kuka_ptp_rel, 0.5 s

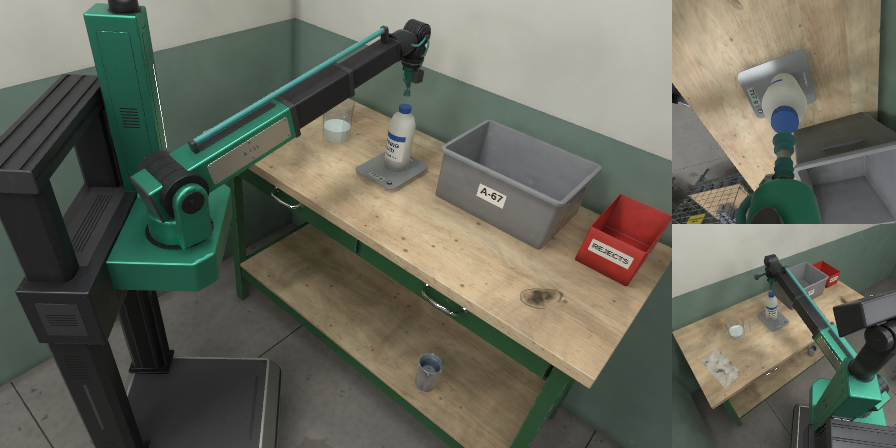R joints -40 104 181 171 0 -104 90, 664 524 1180, 0 0 -100, 76 64 0, 40. Torso joints 668. Camera 356 -977 1848, 6 78 -62, 100 -3 6

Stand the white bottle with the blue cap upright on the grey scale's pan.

PTP_REL {A1 0.01, A2 4.00, A3 8.7, A4 8.9, A5 0.00, A6 -4.01, A7 -0.02}
